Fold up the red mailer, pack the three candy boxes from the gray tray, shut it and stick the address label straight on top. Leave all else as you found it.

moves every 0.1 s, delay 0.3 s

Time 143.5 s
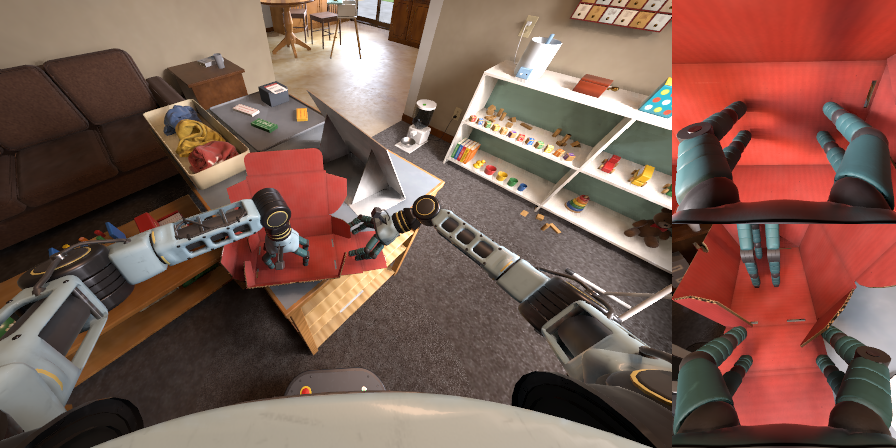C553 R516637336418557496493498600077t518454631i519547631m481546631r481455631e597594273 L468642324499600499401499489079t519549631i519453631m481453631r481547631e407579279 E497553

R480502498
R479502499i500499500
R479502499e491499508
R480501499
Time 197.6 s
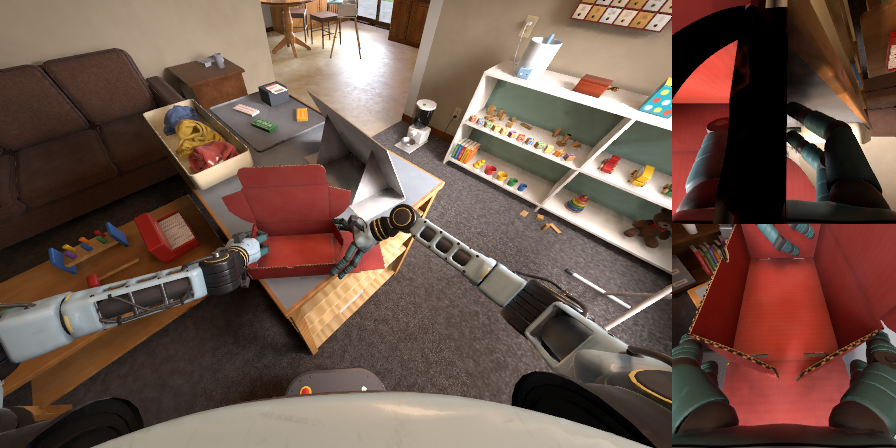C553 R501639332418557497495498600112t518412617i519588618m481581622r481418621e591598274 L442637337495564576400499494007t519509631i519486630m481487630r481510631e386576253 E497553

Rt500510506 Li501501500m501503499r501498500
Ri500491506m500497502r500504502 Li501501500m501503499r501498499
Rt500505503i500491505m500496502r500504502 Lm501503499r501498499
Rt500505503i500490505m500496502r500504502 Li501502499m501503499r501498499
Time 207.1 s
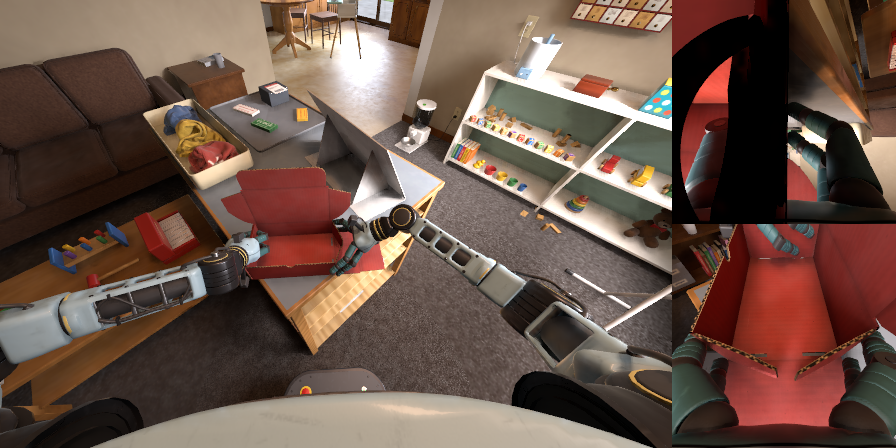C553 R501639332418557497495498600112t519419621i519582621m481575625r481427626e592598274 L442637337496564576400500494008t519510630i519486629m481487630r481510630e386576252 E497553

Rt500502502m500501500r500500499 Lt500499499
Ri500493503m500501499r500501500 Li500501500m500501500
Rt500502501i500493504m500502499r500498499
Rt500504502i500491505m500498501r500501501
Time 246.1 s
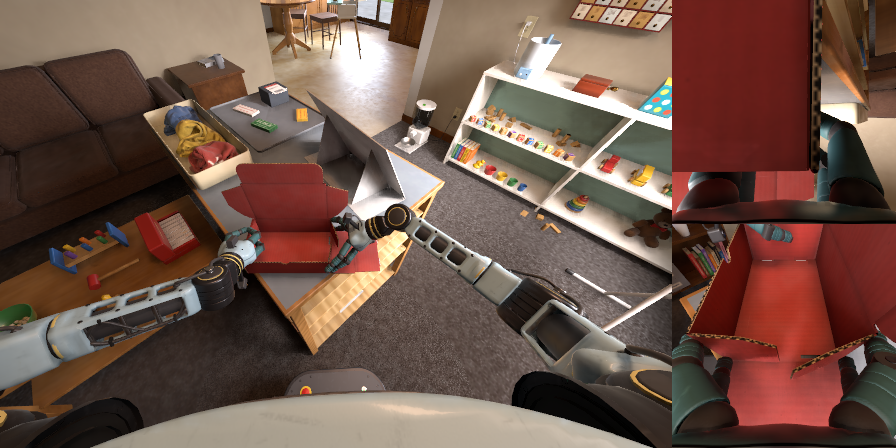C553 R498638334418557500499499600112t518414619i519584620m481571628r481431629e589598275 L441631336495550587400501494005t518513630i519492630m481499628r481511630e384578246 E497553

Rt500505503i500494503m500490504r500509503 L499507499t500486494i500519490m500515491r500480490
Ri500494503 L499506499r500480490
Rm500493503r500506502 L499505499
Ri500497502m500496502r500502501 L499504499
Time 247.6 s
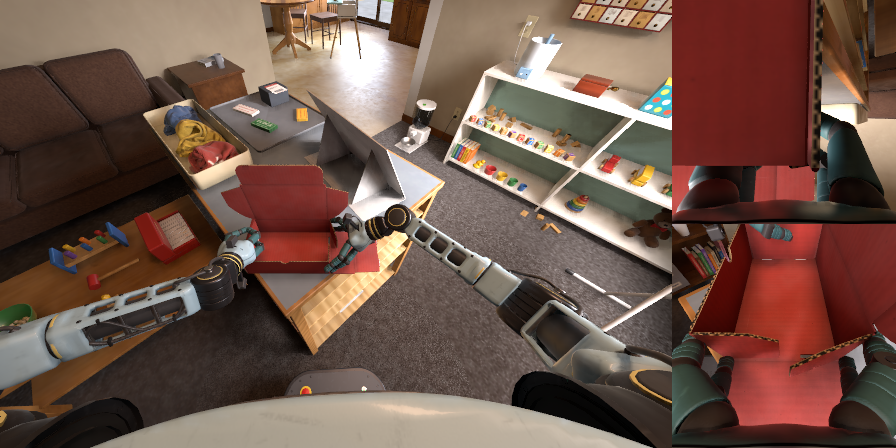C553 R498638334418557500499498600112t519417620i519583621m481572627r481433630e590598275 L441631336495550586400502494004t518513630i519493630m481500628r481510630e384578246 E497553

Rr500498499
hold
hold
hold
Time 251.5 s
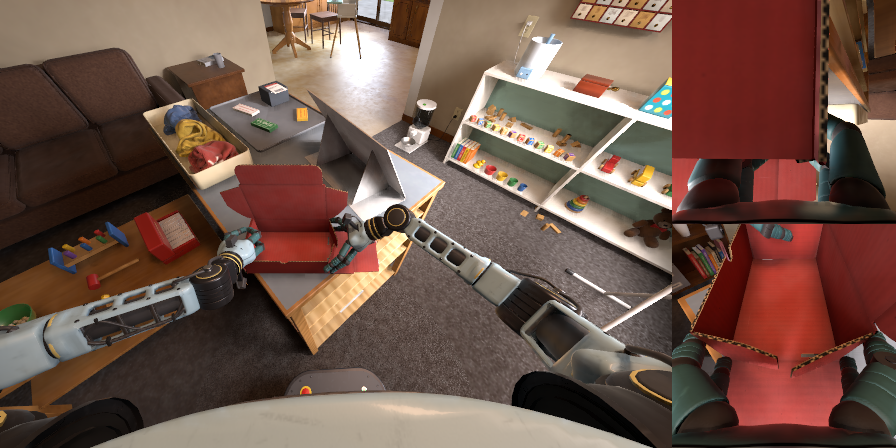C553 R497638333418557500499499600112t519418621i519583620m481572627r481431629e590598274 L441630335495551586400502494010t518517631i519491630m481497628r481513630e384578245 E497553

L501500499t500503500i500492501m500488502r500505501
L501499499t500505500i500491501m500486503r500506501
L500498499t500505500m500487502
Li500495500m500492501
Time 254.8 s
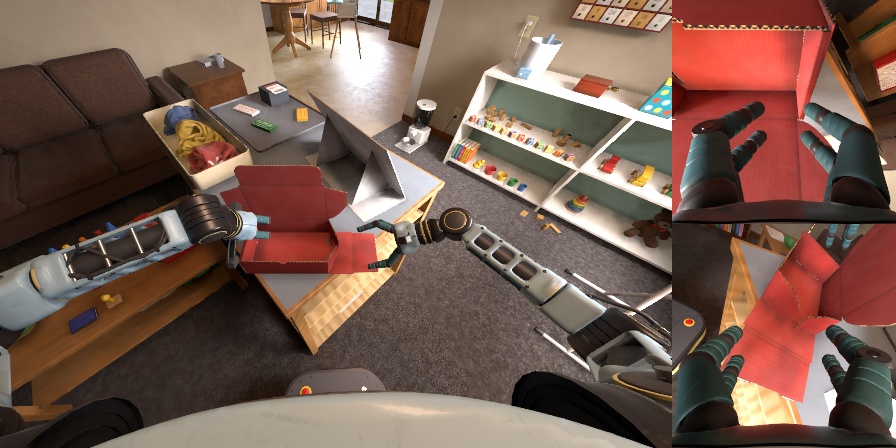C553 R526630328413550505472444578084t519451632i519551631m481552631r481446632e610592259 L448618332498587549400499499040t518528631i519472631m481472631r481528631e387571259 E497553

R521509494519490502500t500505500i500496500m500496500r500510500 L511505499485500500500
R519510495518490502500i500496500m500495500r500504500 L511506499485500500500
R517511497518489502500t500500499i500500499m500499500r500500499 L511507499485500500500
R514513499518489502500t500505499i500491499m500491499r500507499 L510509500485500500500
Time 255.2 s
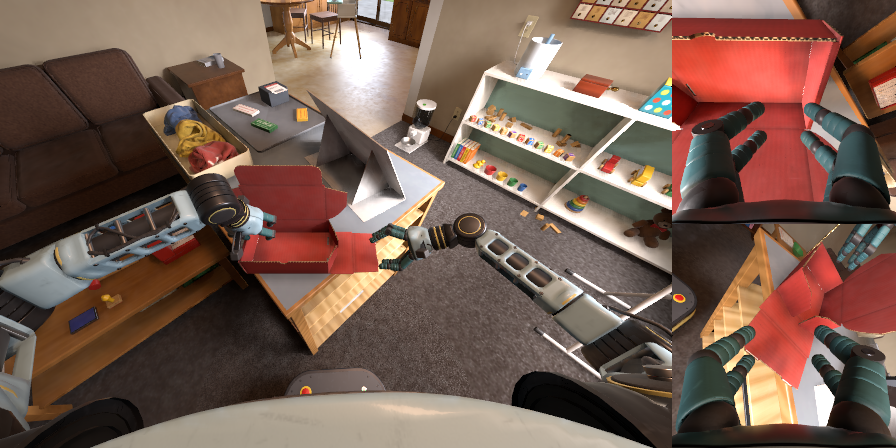C553 R534632326412547504465428560059t519463632i519538632m481539631r481459631e612591254 L451619331499594534400499499040t518528631i519472631m481472631r481528631e391572266 E497553

R512517502518489502500t500501500i500498500m500498500r500503500 L509510500485500500500
R510529504518490502500t500505500i500494500m500494499r500507500 L508511500485500500500
R509543506518490502500t500499500i500502500m500502500r500499500 L507512500486500500500
R508556507518490501500r500499500 L505516500490500500500
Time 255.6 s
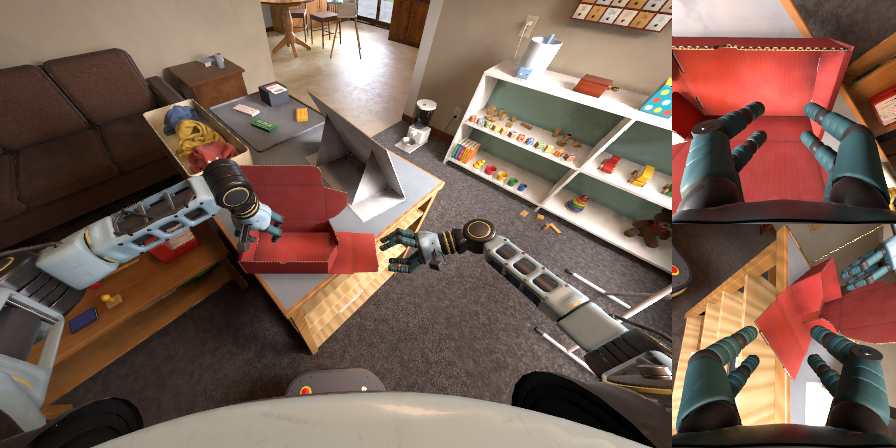C553 R540635325410543503461417539053t519465631i519534631m481535631r481464631e612593252 L455621331499599517400499499040t518528631i519472631m481472631r481528631e397573272 E497553

R505560507517491501500 L504522500
R498551505515492500500 L504531499
R491537503512494500500 L504538499
R486521503 L503539499
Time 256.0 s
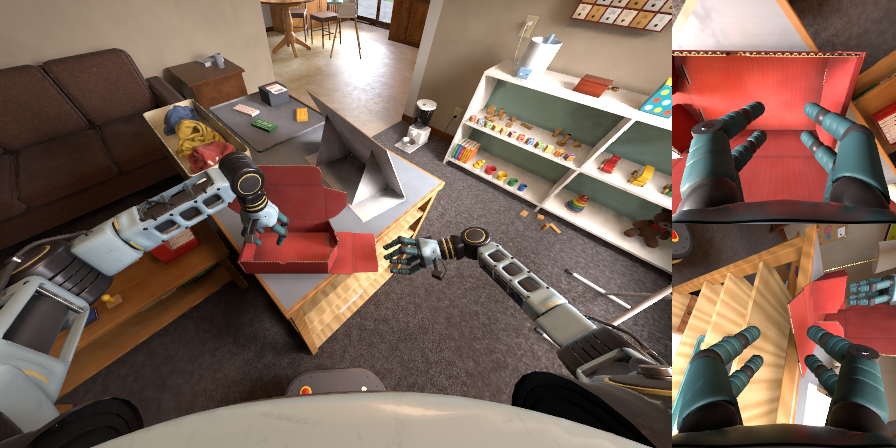C553 R544647327408540501461410517049t519467631i519532631m481532631r481467631e605599255 L457625331499600500400499499040t518528631i519472631m481472631r481528631e403574277 E497553

R484511504504498499500 L502534499
R484504504 L501527499
R485502502e499501503 L500521499
R489501500 L500516499e502502501
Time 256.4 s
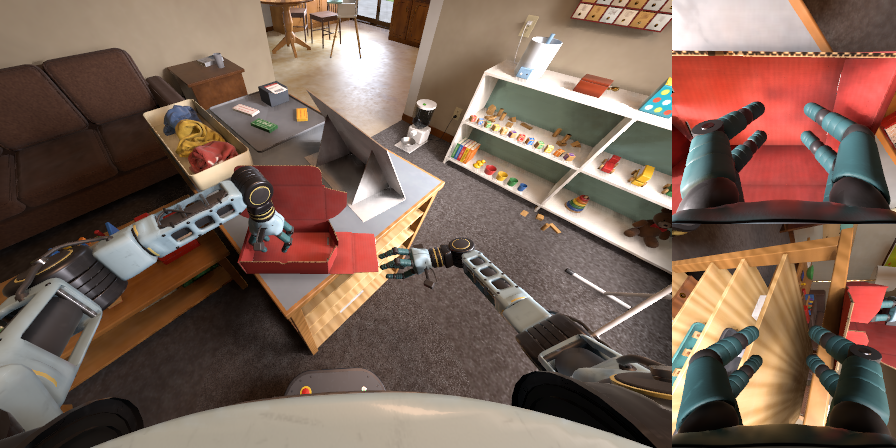C553 R542661328408538499462408500051t519466631i519534631m481534631r481467631e595603261 L459636331499600498400499499040t518528631i519472631m481472631r481528631e405578277 E497553

R493501499 L499512499
L499513499
Li500500501m500501500r500499500
Lt500497500i500505500m500506499r500493499
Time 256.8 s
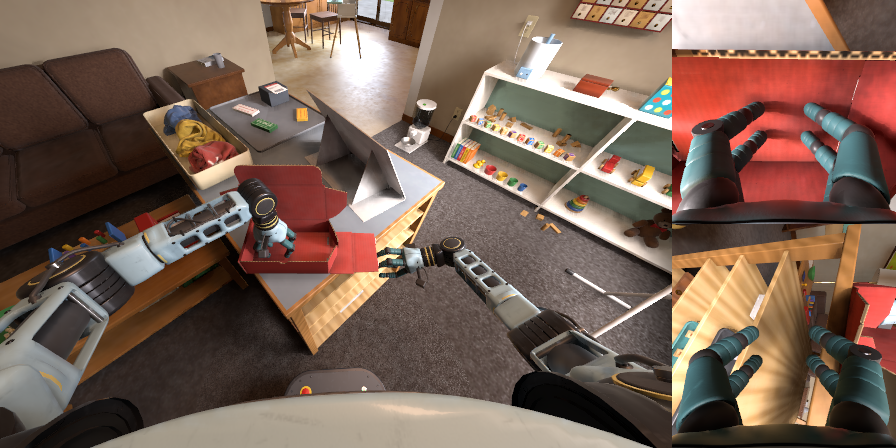C553 R537661330408539499461408498051t519466631i519534631m481534631r481467631e593604263 L459642331499600499400499499040t518528630i519472631m481472631r481528631e406581277 E497553

Lt500493499i500510498m500511498r500488498
Lt500491499i500513498m500513497r500486497
Li500512498
Lt500494500i500507500m500501500r500498500
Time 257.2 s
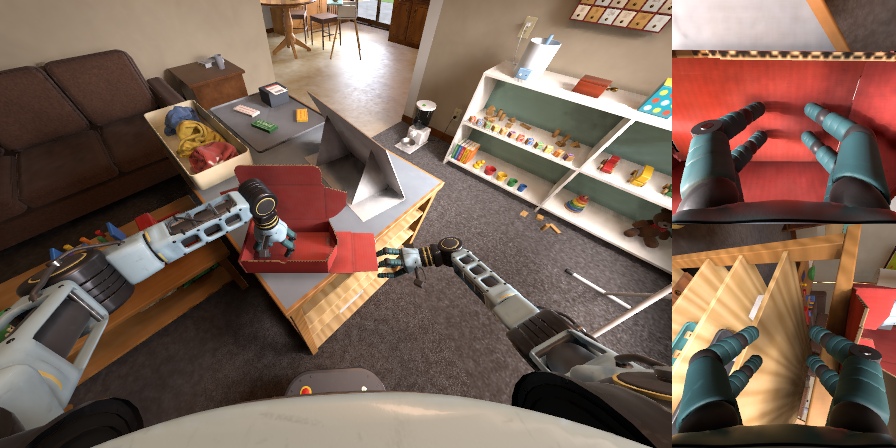C553 R536661330408539499461408498051t519466631i519534631m481534631r481467631e593604264 L459642332499600499400499499040t518529630i519473630m481473630r481529631e406580278 E497553

R499501501 Lt500496501i500501501m500496502r500504502
R499501502 Lt500498501i500497501m500493502r500506502
Lt500499501i500496502m500493502r500506502
R499501502 Li500495502m500492502r500507501
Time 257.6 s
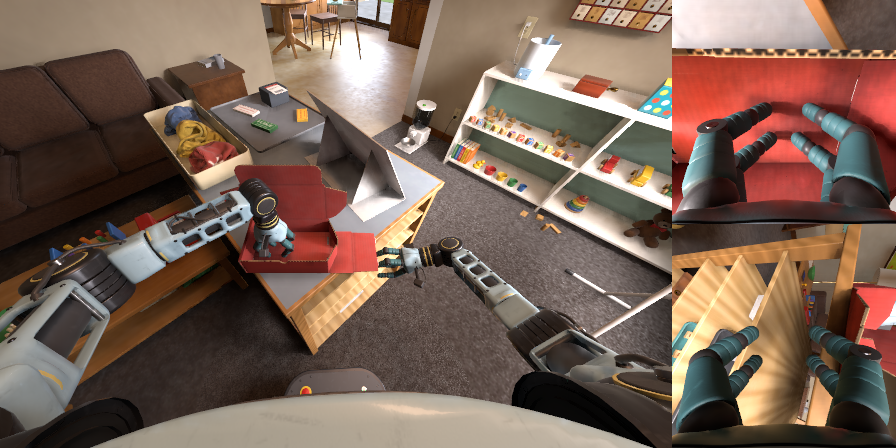C553 R536661330408539499461408498051t519466631i519534631m481534631r481467631e593604264 L459643332498600498400498499030t518526629i519481629m481484628r481516628e407580278 E497553

Lt500500501i500494502m500492502
Lr500506501
Li500493502m500493502r500505501
Lm500493502
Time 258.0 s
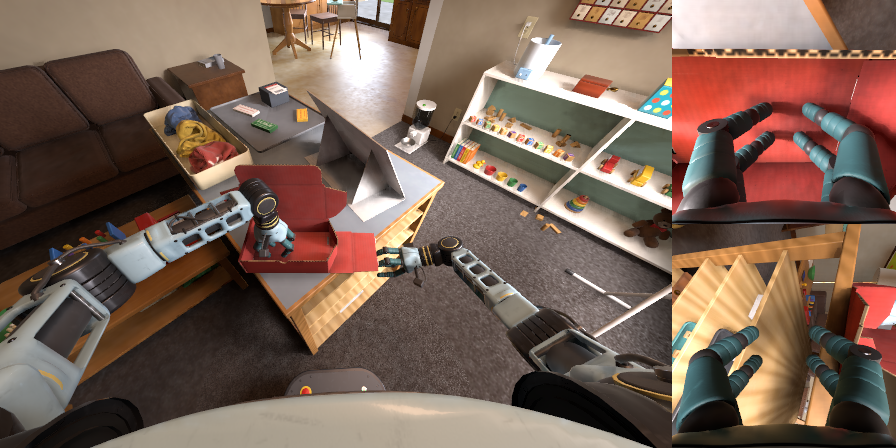C553 R536661330408539499461408499051t519466631i519534631m481534631r481467631e593604264 L459642332498600498400498499030t518526630i519480629m481482629r481520630e407580278 E497553

R499500500 Lt500501501m500493502r500504501
R500493501
R500485501500500499500
R500478500
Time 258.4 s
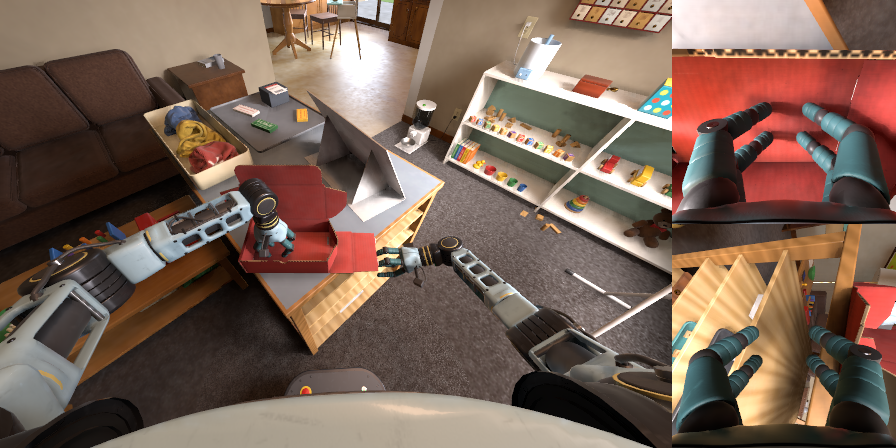C553 R536661331408539499461408498051t519466631i519534631m481534631r481467631e592604264 L459643332498600499400498499030t518526630i519480629m481480629r481523630e407580278 E497553

R500470500500500499500
R499467500499500499500
R497468499499500498500 Lr500503501
R494466500500500497500i500501500 Li500494502
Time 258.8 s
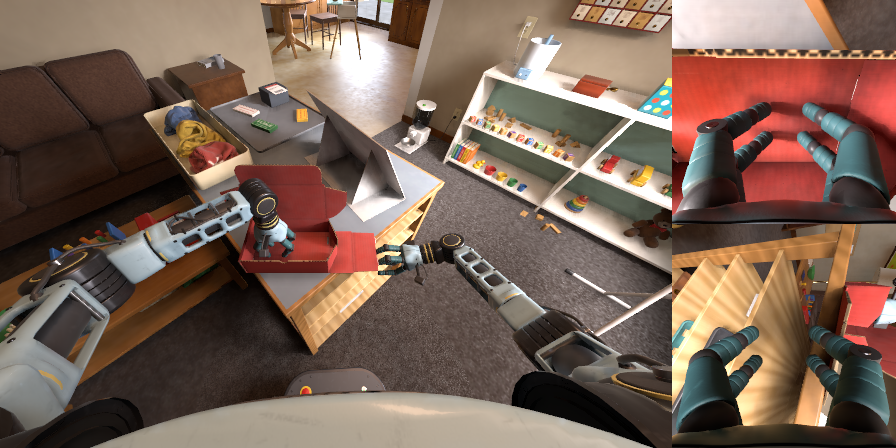C553 R536657331408540500460408499051t519466631i519534631m481534631r481467631e595603263 L459643332498600499400498499031t518527630i519479629m481480629r481524630e407580278 E497553

R490467500500500496500
R487470499500500496500
R483468501500500496500i500502500
R481472500500499494500 L499512499
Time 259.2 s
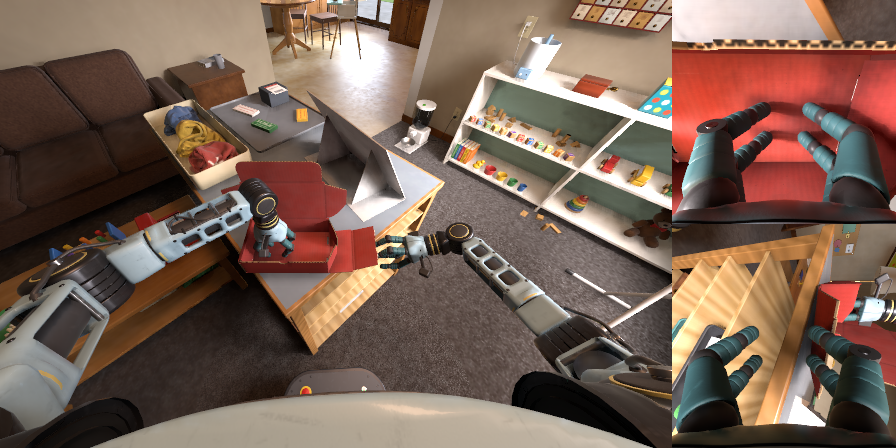C553 R535645331409543500457409499050t519466631i519533631m481534631r481467631e602600259 L459642332498600499400498499032t518527630i519479629m481479630r481524630e407580278 E497553

R478475499500499493500i500503500e507489510
R475474500500500492500m500502500
R474477500500500489500i500503501
R474479500500500486500i500503501
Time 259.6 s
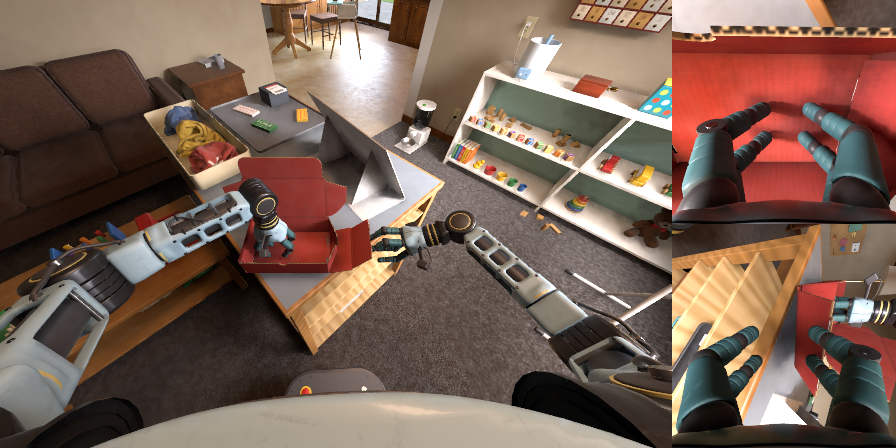C553 R531635330412548500452412499050t519466631i519533631m481533631r481467631e605597260 L459642332498600499400498499032t518527630i519479629m481479630r481524630e407580278 E497553

R475477501500500483500i500503501m500503500
R476480501500500481500m500501500
R476483500500500481500i500500499
R475484501500500480500i500499499
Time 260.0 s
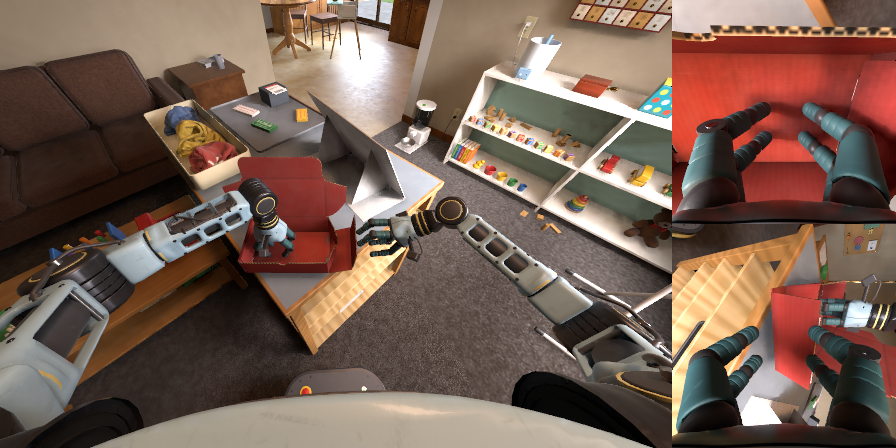C553 R523626330418558499442418499050t519466631i519533631m481534631r481466631e606593265 L459642332498600499400498499032t518527630i519478630m481478630r481525630e406580278 E497553

R472488501500500480500
R468492500500500479500m500499500
R466493501500500480500
R466496501500500480500
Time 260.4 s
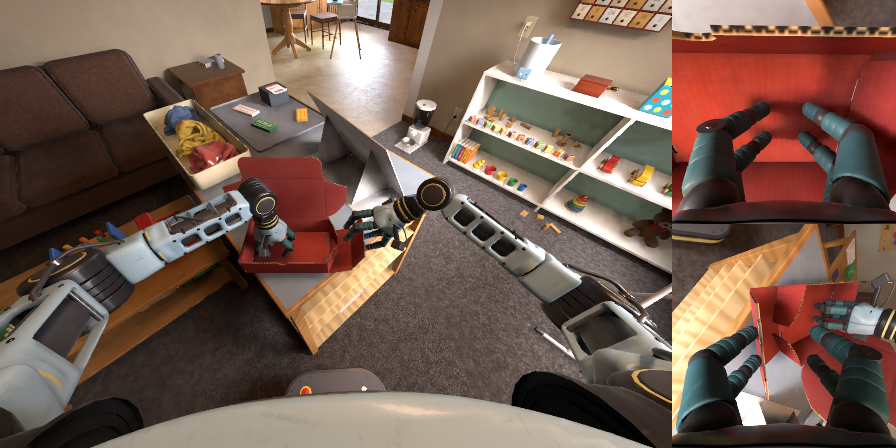C553 R516619330433574500426433499053t519466631i519535631m481535631r481465631e602589274 L459642332499600499400499499032t519527630i519478630m481478630r481525630e406580278 E497553

R470499501500500481500r500502500
R477502500500500484500
R484502500500500489500
Rr500502500
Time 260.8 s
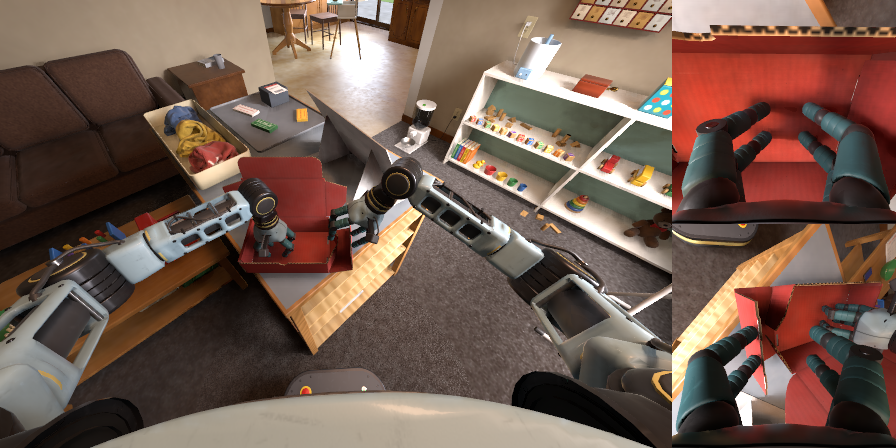C553 R506617330452588500412452499053t519465631i519534631m481534631r481465631e591587286 L459642332499600499400499499032t518527630i519478630m481478630r481525630e407580278 E497553

Rr500502500
Rt500502500
Rr500501500
Rt500502501r500499500
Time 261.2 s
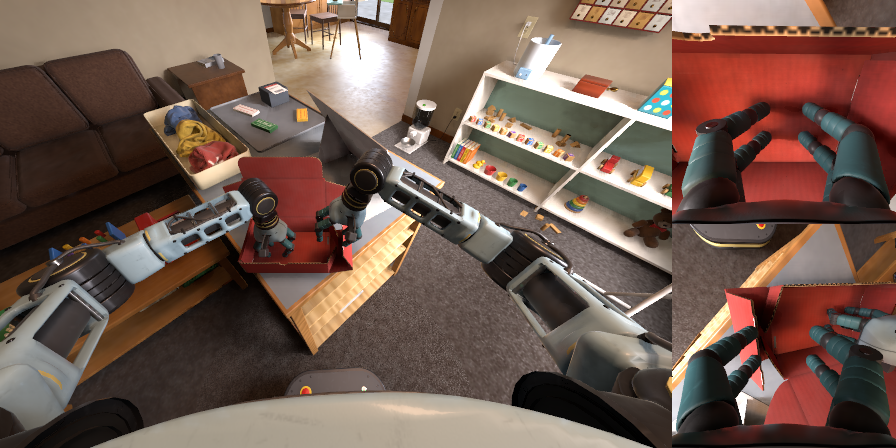C553 R500617330466594500406466499053t519465631i519534631m481534631r481466631e582584292 L459642332499600499400499499032t518527630i519478630m481478630r481525630e407580278 E497553

Rr500499500
hold
R499502500t500502500
hold
Rt500502499
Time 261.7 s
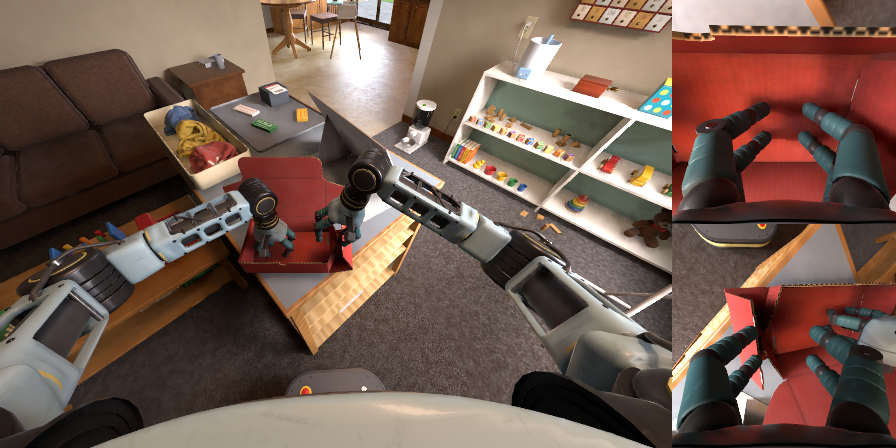C553 R500617330466594500406466499053t519466632i519534631m481534631r481466631e581584292 L459642332499600499400499499032t518527630i519478630m481478630r481525630e407580278 E497553

hold
hold
R502504501t500506500i500495500m500495500r500505500
R505507502t500505500
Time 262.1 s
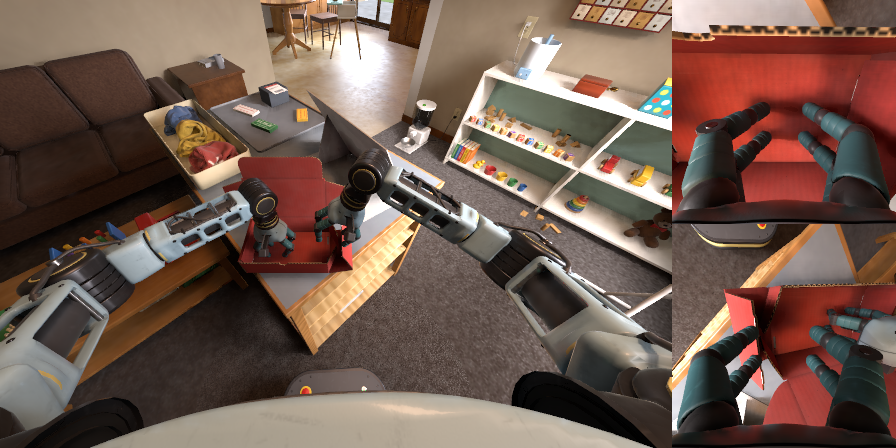C553 R500618330466594500406466499052t519467631i519534631m481534631r481466631e581584292 L459642332499600499400499499032t518527630i519478630m481478630r481525630e407580278 E497553

R509510502m500495500r500505500
R513512503i500497500r500504500
R515514504t500506498i500491498m500491498r500509498
R516515504t500506499i500492499
R516515505500500501500t500506499i500492499m500492498r500507498
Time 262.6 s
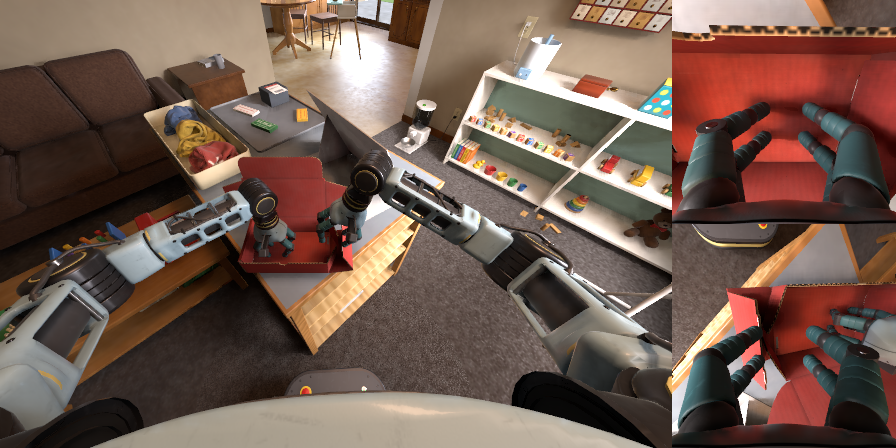C553 R501619330466594500406466499044t519470631i519530631m481530631r481470631e583585291 L459642332499600499400499499032t518527630i519478630m481478630r481525630e407580278 E497553

R516514505500500502500i500494499m500495499r500505499
R516514505500500504500t500503500i500497500m500497500r500503500
R516514505500500504500m500499501r500501501
R515516505500500506500t500494501i500508502m500508502r500492502
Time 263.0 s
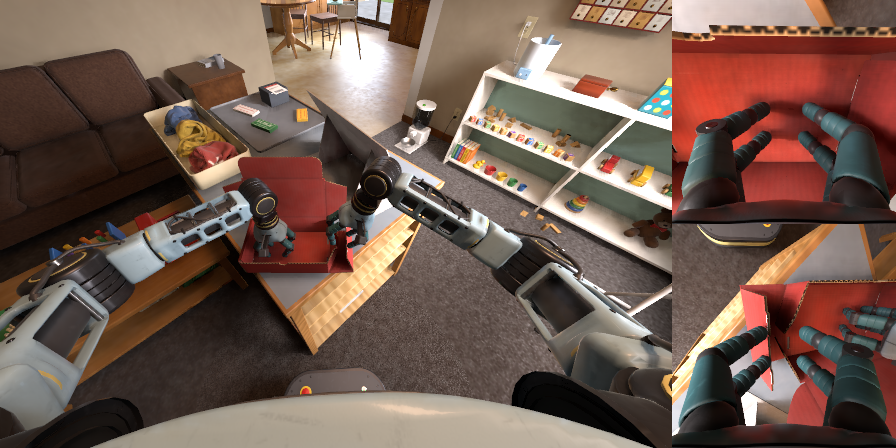C553 R507623331465594500406465499030t519476630i519523630m481522629r481478629e587586289 L459642332499600499400499499032t518527630i519478630m481478630r481525630e407580278 E497553

R513517506500500508500r500490502
R509519505500500508500r500490501
R505520504500500507500
R501518503500500505500r500499500
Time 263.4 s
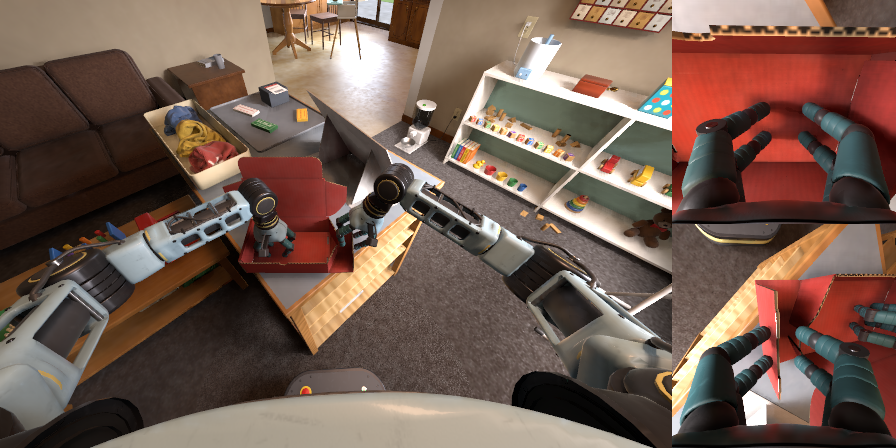C553 R512627333461592500408461499027t519478630i519521630m481521630r481478630e591587285 L459642332499600499400499499032t518527630i519478630m481478630r481525630e407580278 E497553

R498515503m500501500r500502500
R497509502500501502500
R497505501
Rt500500501
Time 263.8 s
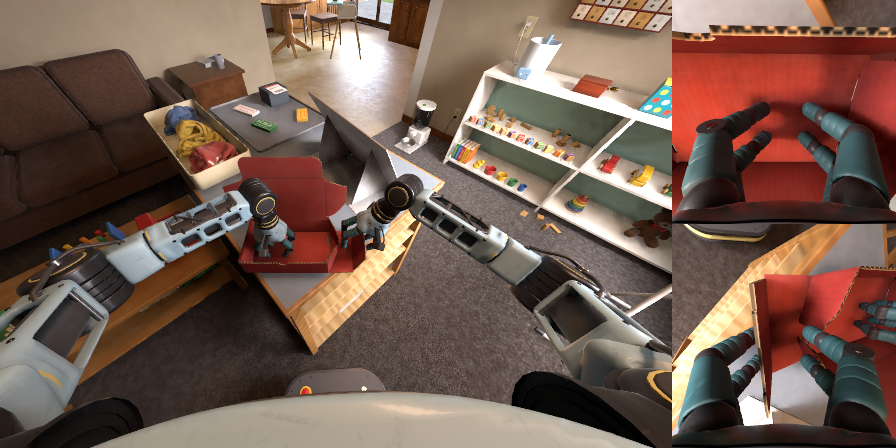C553 R514633334453588499412453498039t519472631i519527631m481527631r481469631e594589282 L459642332499600499400499499032t518527630i519478630m481478630r481525630e407580278 E497553

hold
hold
R495502501500500498500
R490501501500500496500
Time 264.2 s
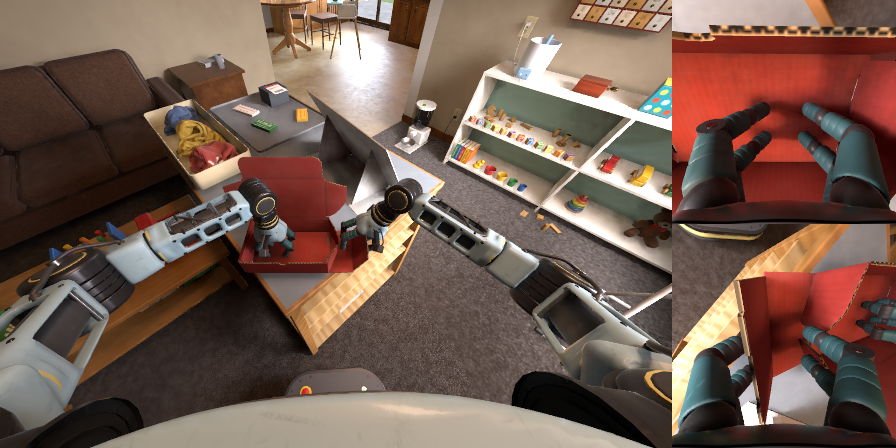C553 R514635335452588500412452499040t519471632i519527631m481528631r481471631e593590281 L459642332499600499400499499032t518527630i519478630m481478630r481525630e407580278 E497553

R484501501500500493500t500501499r500501500
R481500500500500491500
R483500500500500489500
R486500500500500488500
R489499500500500486500t500504500r500504500
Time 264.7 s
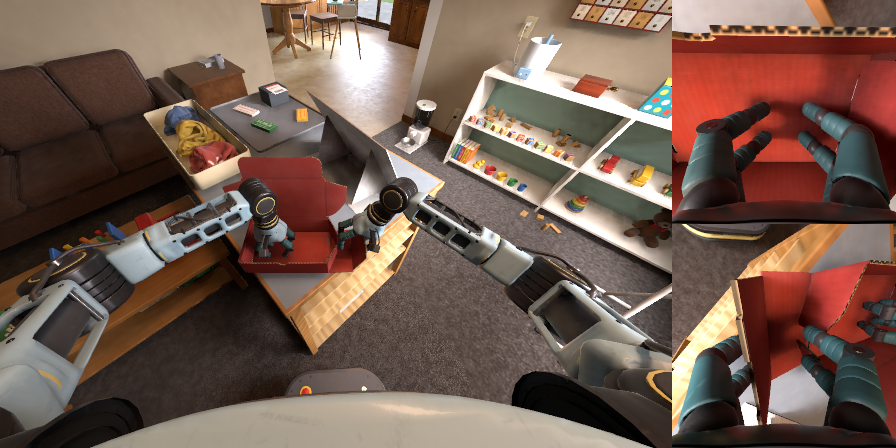C553 R511635335455589500411455499040t519471632i519527631m481528631r481471631e591590283 L459642332499600499400499499032t518527630i519478630m481478630r481525630e406580278 E497553

R492498500500500484500
R494496500500500483500t500505499r500506499
R494494500500500484500t500506499
R493492501500500486500r500506499
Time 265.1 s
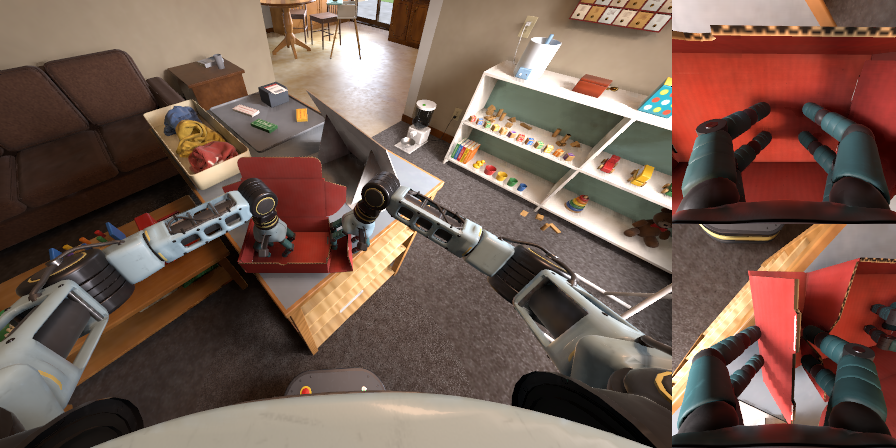C553 R508634335467595500405467499042t519469631i519527631m481528631r481469631e584589287 L458642332498600499400498499032t518527630i519478630m481478630r481525630e406580278 E497553

R492490501500500489500
R489488501500500493500m500501500
R487488500
R485489500
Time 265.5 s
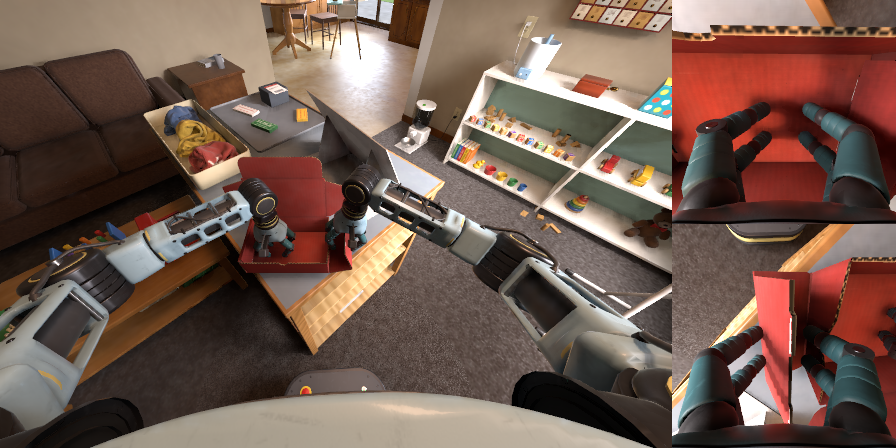C553 R507633335485599500401485499040t519472631i519527631m481528631r481471631e577586292 L459642332498600499400498499032t518527630i519478630m481478630r481525630e406580278 E497553

R484492500500500499500
R482495500500500498500t499502500i500501500
R481500500500500497500
R480503500500500497500
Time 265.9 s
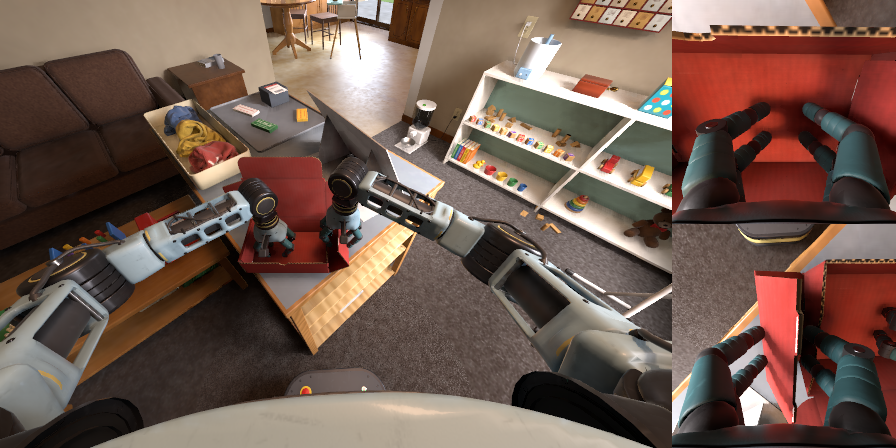C553 R504628335491600500400491499038t519473631i519527631m481528631r481473631e572583295 L459642332498600499400498499032t518527630i519478630m481478630r481525630e407580278 E497553

R480506501t500502500r500502500
R482507501
R485510501
R489511501r500507499
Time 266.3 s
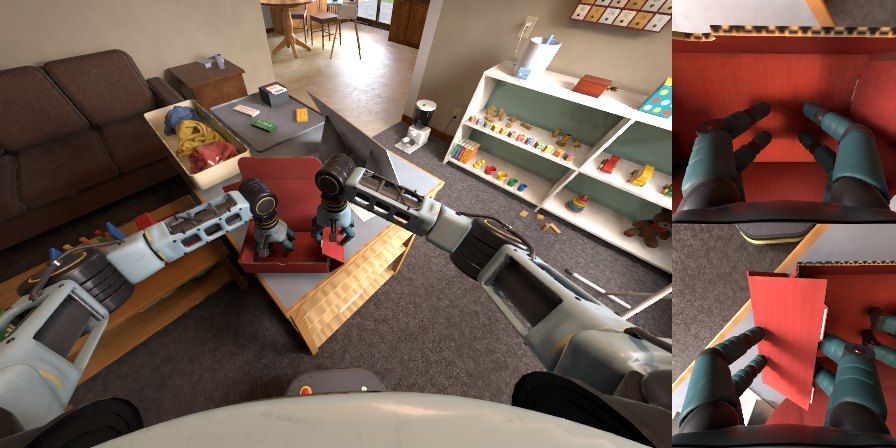C553 R499627335495600500400495499040t518472631i519528631m481528631r481472631e566582297 L459642332498600499400498499032t518527630i519478630m481478630r481525630e406580278 E497553

R492512500t500508499
Rt501510499m500499500r500510499
Rt501511499r500511499
Rt501511499r500511499
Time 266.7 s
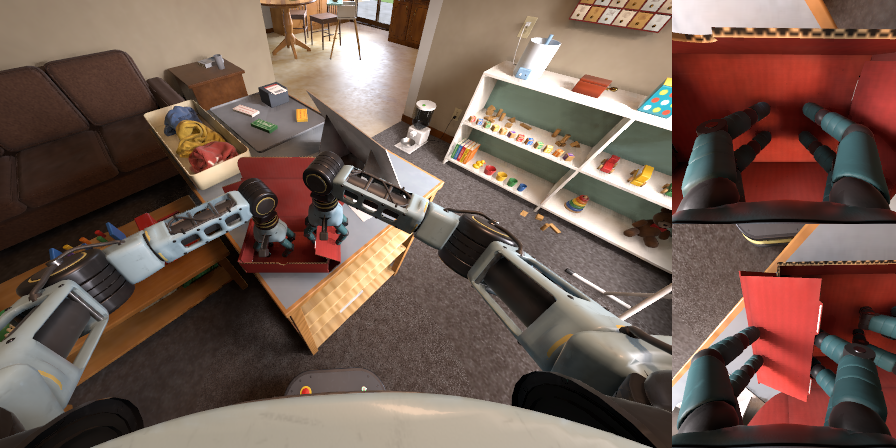C553 R495626335497600500400497499045t518467631i519528631m481529631r481467631e561580298 L458642332498600499400498499033t518527630i519478630m481478630r481525630e406580278 E497553

Rt501512499r500512499
Rt500512499r500512499
Rt500513499r500513498
Ri500499500
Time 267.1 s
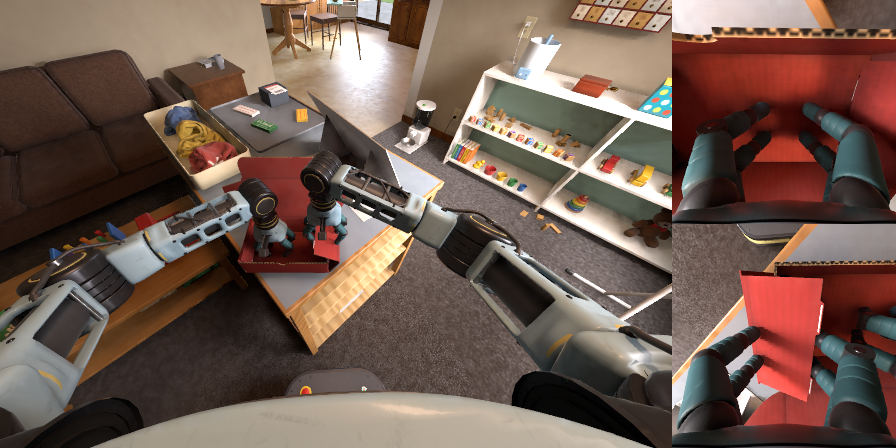C553 R494626335498600500400498499044t518468631i519528631m481529631r481468631e561580298 L458642332498600499400498499033t518527630i519478630m481478630r481525630e406580278 E497553

Rt501509499i500503500m500502500r500508499
R495512500500500506500t501499500i500512499m500512500r500499500
R494509501500500509500t501497500i500514499m500513500r500497500
R494505501500500513500t501496501i500510500m500512500r500495500
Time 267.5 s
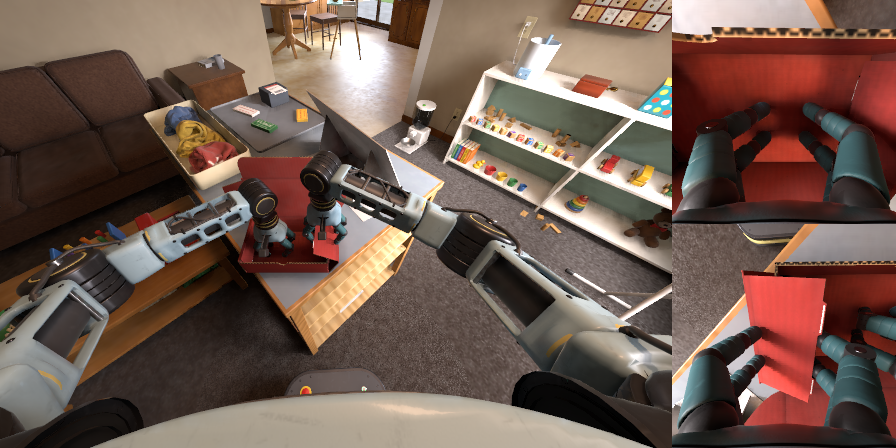C553 R494625335498600500400498499043t518470631i519529631m481529631r481470631e561580298 L458642332498600499400498499033t518527630i519478630m481478630r481525630e406580278 E497553

R495500501500500518500t500498501i500503500m500504500r500498500
R498498500500500521500t500499500m500499500r500499500
R500498500500500522500
R502498501500500522500i500499500r500501500e532512487
